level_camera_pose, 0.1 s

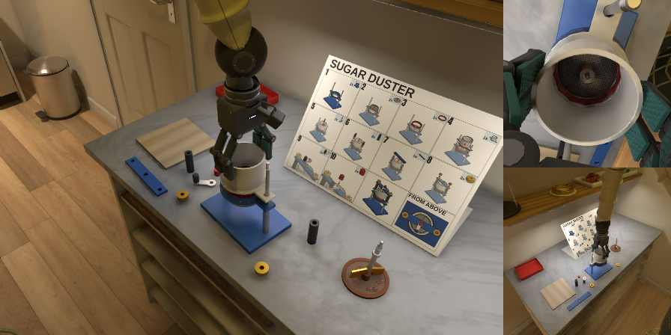R -16 510 619, 0 100 0, -77 0 -64, 86. Base. Camera 680, 0 65 76, 100 0 0
R496628405500600500423500436086 B500500500

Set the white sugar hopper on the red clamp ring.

R496628405500600500423500436103
